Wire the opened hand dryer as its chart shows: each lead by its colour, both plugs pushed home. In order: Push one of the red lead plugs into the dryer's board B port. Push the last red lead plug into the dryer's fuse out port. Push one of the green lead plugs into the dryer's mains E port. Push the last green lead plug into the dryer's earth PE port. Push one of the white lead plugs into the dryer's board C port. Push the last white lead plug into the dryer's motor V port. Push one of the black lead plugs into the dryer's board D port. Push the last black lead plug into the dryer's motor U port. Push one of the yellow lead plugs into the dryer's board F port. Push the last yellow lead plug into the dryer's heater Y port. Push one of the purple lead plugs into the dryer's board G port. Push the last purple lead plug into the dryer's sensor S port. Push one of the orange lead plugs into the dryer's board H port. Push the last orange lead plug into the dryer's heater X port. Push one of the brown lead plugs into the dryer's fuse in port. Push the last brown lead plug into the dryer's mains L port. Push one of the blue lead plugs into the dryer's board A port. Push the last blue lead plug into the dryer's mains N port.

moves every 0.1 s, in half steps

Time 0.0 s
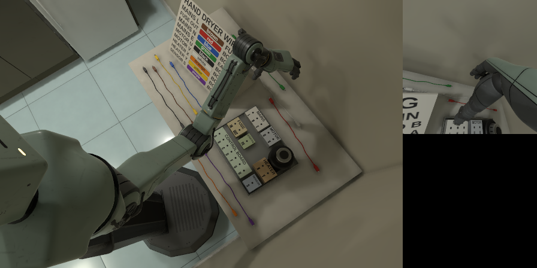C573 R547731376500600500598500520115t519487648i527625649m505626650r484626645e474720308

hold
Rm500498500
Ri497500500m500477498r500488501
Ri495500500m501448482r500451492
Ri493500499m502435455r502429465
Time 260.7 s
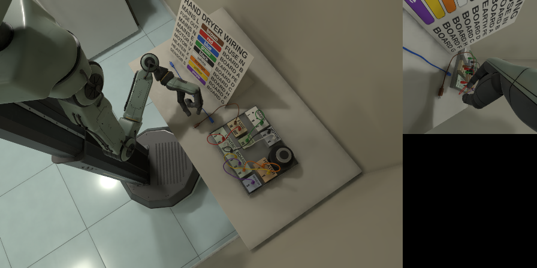C573 R468763355516566427599488510009t520536649i521576650m508552589r487549579e399747312

R498446558529486489500
R501446556527488490500
R504450549525490492500
R507458542522492494500
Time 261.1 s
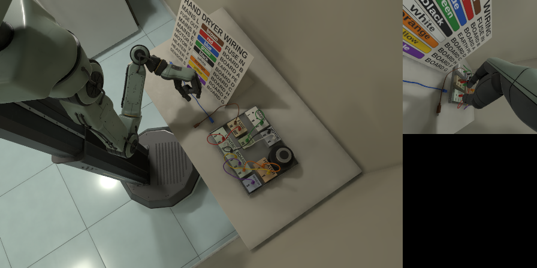C573 R469752367527578444596478516009t520536649i521576650m508552589r487549579e402747315

R508466535517494494500
R505480523510496496500
hold
R500500500502500499500
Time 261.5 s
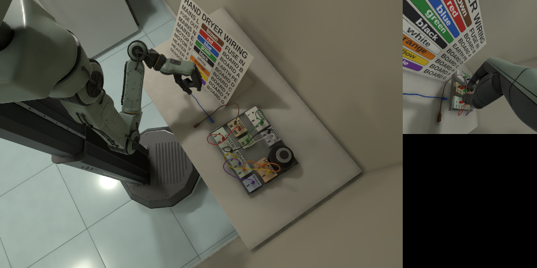C573 R470749371530581449595475517009t520536649i521576650m508552589r487549579e403748318

hold
hold
hold
B495500500
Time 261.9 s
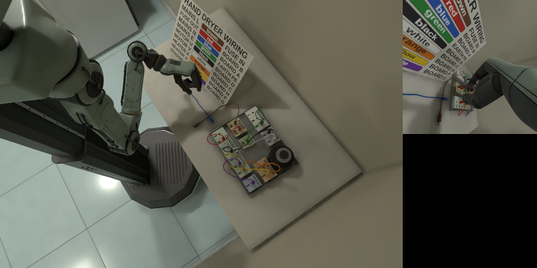C573 R470749371530581450595475516009t520536649i521576650m508552589r487549579e403748318

B485500500
B473500500
B463500501
B454500501
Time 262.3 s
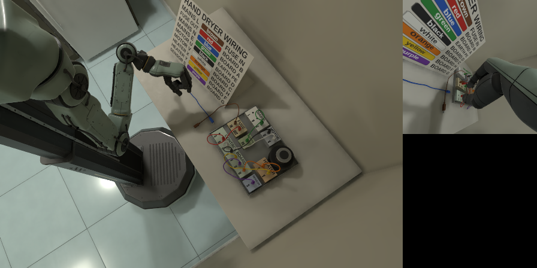C573 R460749370530581450596475516009t520536649i521576650m508552589r487549579e392748317

B448500501
B446500501
B447500501
B449500500
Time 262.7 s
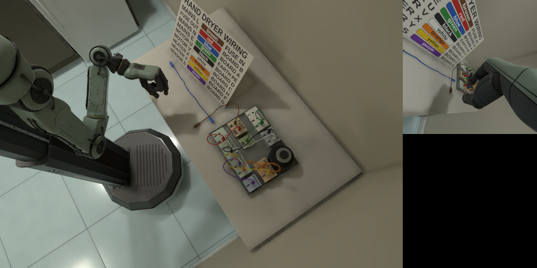C573 R433749368530581450595475517009t520536649i521576650m508552589r487549579e369748315

B455500500
B464500500
B475500500
B487500500
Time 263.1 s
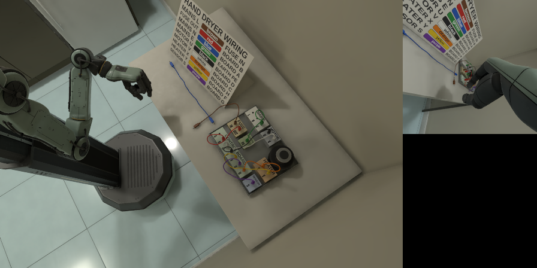C573 R419749367530581450595474517009t520536649i521576650m508552589r487549579e353748314

hold
R506502501
hold
hold
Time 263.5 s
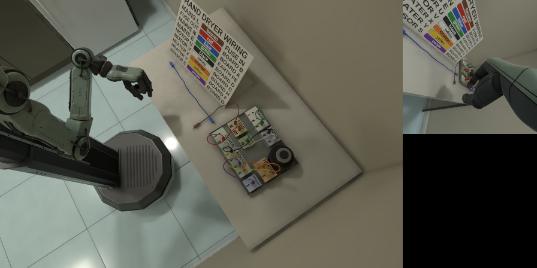C573 R420749367530581450595475517009t520536649i521576650m508552589r487549579e352748314

hold
hold
hold
R503502498
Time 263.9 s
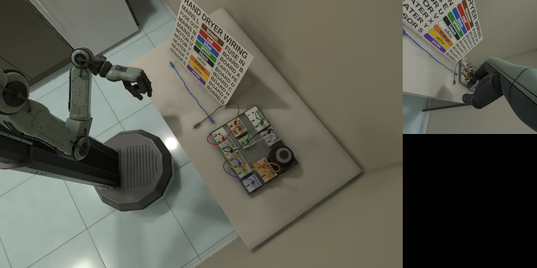C573 R419749367530581450595475517009t520536649i521576650m508552589r487549579e352748314

R510510494498506501500
R519522488497514502500
R531532481494520506500
R541540475493526507500
